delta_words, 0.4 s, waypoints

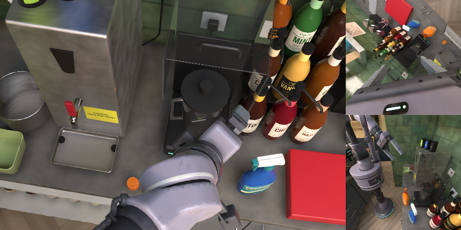R 103 646 270, 29 76 58, -62 61 -49, 110. Camera 1303, 4 90 43, 100 -4 0

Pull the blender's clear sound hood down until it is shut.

R right 1 up 14 away 89 tipaway 6 ccw 11 tipright 23
